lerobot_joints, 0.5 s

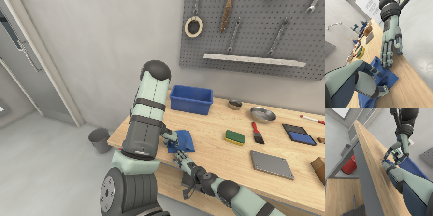R joints 91 -20 65 82 16 10 -73, 312 310 -27, -3 24 -97, 10 97 23, 25, tips 46 87 63, 23 121 81, 4 129 86, -15 122 82. L joints 142 34 -66 123 -65 -9 -85, 312 428 20, 6 -2 -100, -87 48 -7, 17, tips 13 -18 104, 13 -59 106, 6 -37 62, -8 -34 56. Torso joints 736. Camera 91 81 583, 35 72 -60, 90 -43 0
{"right_j1.pos": 90.8, "right_j2.pos": -20.1, "right_j3.pos": 65.3, "right_j4.pos": 82.4, "right_j5.pos": 16.3, "right_j6.pos": 9.8, "right_j7.pos": -73.0, "right_grip.pos": 31, "right_thumb_x.pos": 46.0, "right_thumb_y.pos": 87.1, "right_thumb_z.pos": 62.9, "right_index_x.pos": 22.8, "right_index_y.pos": 120.6, "right_index_z.pos": 81.3, "right_middle_x.pos": 3.8, "right_middle_y.pos": 129.0, "right_middle_z.pos": 85.8, "right_ring_x.pos": -15.2, "right_ring_y.pos": 121.5, "right_ring_z.pos": 81.8, "left_j1.pos": 141.6, "left_j2.pos": 34.4, "left_j3.pos": -65.8, "left_j4.pos": 122.7, "left_j5.pos": -64.5, "left_j6.pos": -9.4, "left_j7.pos": -85.4, "left_grip.pos": 21, "left_thumb_x.pos": 12.7, "left_thumb_y.pos": -18.2, "left_thumb_z.pos": 104.4, "left_index_x.pos": 13.0, "left_index_y.pos": -58.8, "left_index_z.pos": 105.6, "left_middle_x.pos": 5.6, "left_middle_y.pos": -36.5, "left_middle_z.pos": 62.1, "left_ring_x.pos": -8.3, "left_ring_y.pos": -33.6, "left_ring_z.pos": 55.5, "t1.pos": 735.5}

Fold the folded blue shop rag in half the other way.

{"right_j1.pos": 90.8, "right_j2.pos": -20.5, "right_j3.pos": 65.3, "right_j4.pos": 81.9, "right_j5.pos": 17.0, "right_j6.pos": 9.3, "right_j7.pos": -72.8, "right_grip.pos": 28, "right_thumb_x.pos": 46.7, "right_thumb_y.pos": 87.4, "right_thumb_z.pos": 62.1, "right_index_x.pos": 22.7, "right_index_y.pos": 120.6, "right_index_z.pos": 81.2, "right_middle_x.pos": 3.3, "right_middle_y.pos": 124.0, "right_middle_z.pos": 90.2, "right_ring_x.pos": -15.3, "right_ring_y.pos": 121.4, "right_ring_z.pos": 81.9, "left_j1.pos": 140.9, "left_j2.pos": 33.0, "left_j3.pos": -64.9, "left_j4.pos": 122.9, "left_j5.pos": -63.4, "left_j6.pos": -9.0, "left_j7.pos": -84.3, "left_grip.pos": 14, "left_thumb_x.pos": 12.8, "left_thumb_y.pos": -22.7, "left_thumb_z.pos": 103.4, "left_index_x.pos": 13.0, "left_index_y.pos": -54.8, "left_index_z.pos": 104.6, "left_middle_x.pos": 5.6, "left_middle_y.pos": -36.6, "left_middle_z.pos": 62.4, "left_ring_x.pos": -8.3, "left_ring_y.pos": -33.3, "left_ring_z.pos": 55.4, "t1.pos": 735.4}
